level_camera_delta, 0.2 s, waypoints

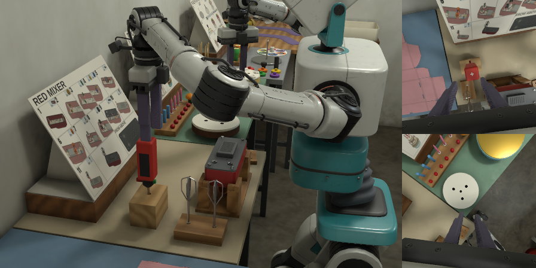R 126 501 1588, 0 100 0, 96 0 29, 30. L -113 471 1063, 1 100 0, 26 0 97, 64. Base. Camera 1549, 1 41 91, 100 -1 0

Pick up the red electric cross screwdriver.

R500500500500500500500 L488503513501497501500
